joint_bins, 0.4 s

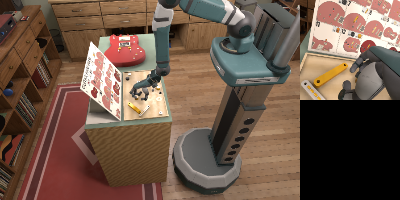R joints 3 61 122 -44 29, 529 8 910, 14 29 -95, 90 -43 0, 13, tips 17 27 107, 17 67 108, 6 43 74. Torso joints 844. Base. Camera 498 804 1728, -3 -69 -72, -100 6 -2

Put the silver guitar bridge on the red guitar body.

112 149 137 76 181 34 128 128 128 128 128 128 128 128 128 128 128 128 128
